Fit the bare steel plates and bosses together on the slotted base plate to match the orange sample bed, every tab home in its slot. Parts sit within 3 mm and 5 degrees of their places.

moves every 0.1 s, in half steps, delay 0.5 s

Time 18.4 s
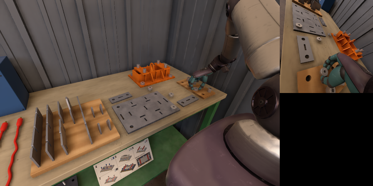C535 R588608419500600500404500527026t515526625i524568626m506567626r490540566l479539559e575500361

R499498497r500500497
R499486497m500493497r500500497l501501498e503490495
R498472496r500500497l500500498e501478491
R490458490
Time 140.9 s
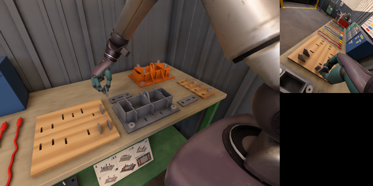C535 R461581373507600496413504451001t514538624i524553625m506555625r490541556l478542551e517473334

R604516560500500493500
R591522550500500493500
R567530536
R543538522500500496500
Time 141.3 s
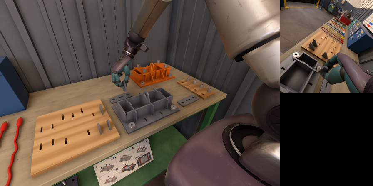C535 R481582385511599495413508451001t514538624i524553625m506555625r490543555l478542551e524474340

R524554511
R510564503
R503562499
R501548498t503513495
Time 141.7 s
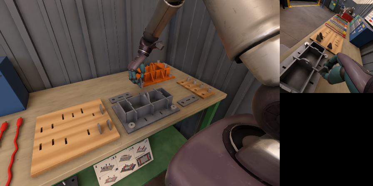C535 R500584396516599495414512451001t514538624i524553625m506555625r490543555l478542551e529478346

R501528498e504518514
hold
hold
hold
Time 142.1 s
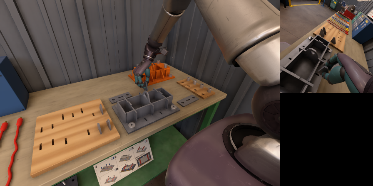C535 R505593399518598495414513451001t514538624i524553625m506555625r490543555l478542551e529484351

hold
hold
hold
R499498497
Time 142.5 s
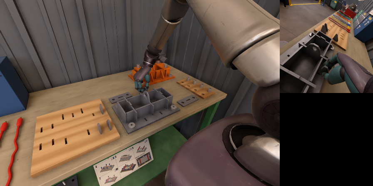C535 R505600399518598495414513451001t515538624i524553625m506555625r490543555l478542551e529488353

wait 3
R501498498500502500500
R501500498500506500500
R501502498500512500500
R502504497497512498500
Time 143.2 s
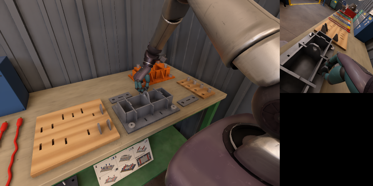C535 R505600399518598495414513451001t515538624i524553625m506555625r490543555l478542551e529488353

R503504495493508496500
R503508495490502494500
R503510495490500494500
R502510497
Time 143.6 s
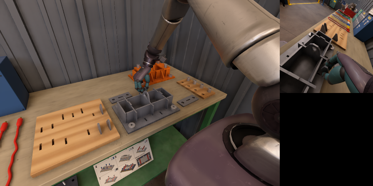C535 R505600399518598495413514452001t515538624i524553625m506555625r490543555l478542551e529488353

R503510495
R500506496t503513496i498492497
R499502495
R494500494
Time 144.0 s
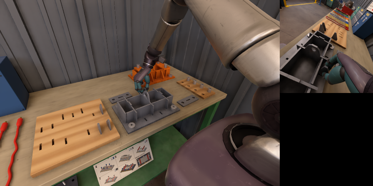C535 R505602398520597490411514456001t515538624i524553625m506555625r490543555l478542551e529489354

R494500494
R494498494499500502500
R494498494497502505500
R497500498495502513500
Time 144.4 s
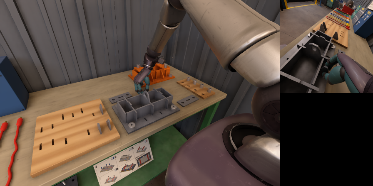C535 R505603397522597488412514455001t515538624i524553625m506555625r490543555l478542551e528492355

R503500502493502519500
R509500505494500527500
R512502507496500528500i498490496m500495498
R514504504502500524500
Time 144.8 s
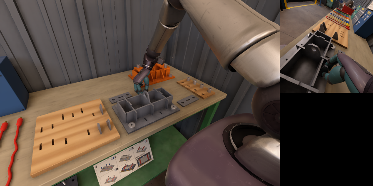C535 R505604397521597487411513456001t515538624i524553625m506554625r490543555l478542551e528491355

R512504500505500519500
R512504495509500512500
R510506494509500508500
R508508493509500505500
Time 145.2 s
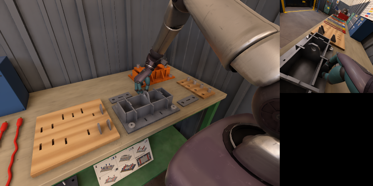C535 R504604397509598484410501456001t516538624i524554626m506554625r490543555l478542551e532493357

R506506494508500502500
R503504495
hold
R502502497
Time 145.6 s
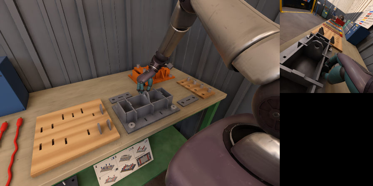C535 R506605398499599487411493456001t516538624i525553626m506555625r490543555l478542551e538494359

hold
hold
R501498498
hold
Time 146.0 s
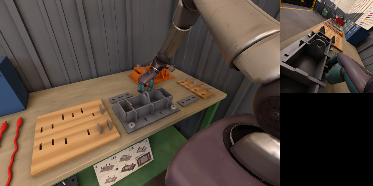C535 R507606397497600491411494456001t516537624i525553625m506554625r490543555l478542551e539492358

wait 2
R501500498t501508498i498495498m500497499
R502502497500502500500t500501500i500499500m500499500
Rt500498500i500502500m500502500
R502496497500500500500t500497500i500504500m500504500
R501482498t500494499i501510500m500507499r500499501l500499501
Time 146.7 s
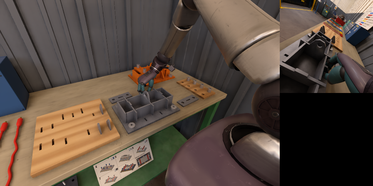C535 R507606397497600491411494456001t516537624i525553625m506554625r490543555l478542551e539492358

R501462498i500508500m500506500r500499502
R501442498t500498500i499505500r500499505l501498505
R499430497t500499501i499502500m500502501r500499504l501499504
R493432492r500499506l501498504
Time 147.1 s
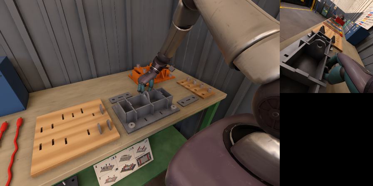C535 R507606397497600491410494456005t515535625i525554626m507556625r490543555l478542551e539492358

R486442480501500498500m500501500r500499505l500499504
R473456466r500499505l500500504
R461464452501498498500r500500502e488460465
R446474434t500500499r500500501e483458462
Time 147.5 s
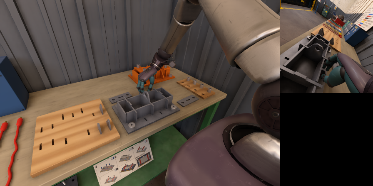C535 R507599397497600491410494456017t515530624i524563625m507562625r490542559l478540554e539488356

R433482420501498498500e477458456
R422490407501498498500
R418496402503496499500
R417498399503496499500
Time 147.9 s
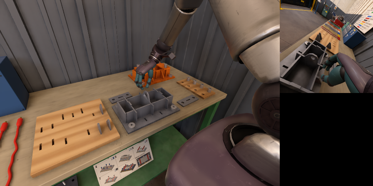C535 R504589393498600492410495456018t515530625i524563626m507563625r490540565l478539559e538480351

R417500399501496498500
R418502402502498497500
R418502402e468484463
R418504402501498498500e470486464
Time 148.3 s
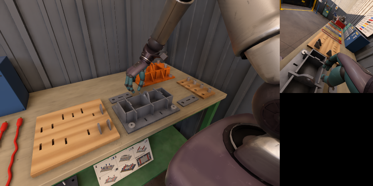C535 R492587379499600492411496455018t515530624i524563626m507563625r490540566l478539559e534473343

R420502403503496499500e469490466
R424502408e466494467
R432502417501498498500e469496470
R449502436
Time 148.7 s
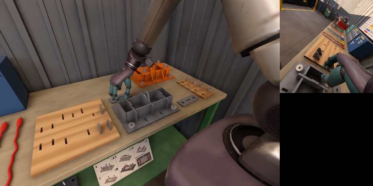C535 R476587362501600494412498453018t515530624i524563626m507563625r490540566l478539559e527468335

R466500455
R483500477
R494498490502500501500
hold
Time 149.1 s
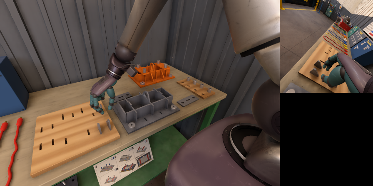C535 R462588345502600495413499451018t515530624i524563626m507563625r490540566l478539559e521466328

hold
hold
hold
hold
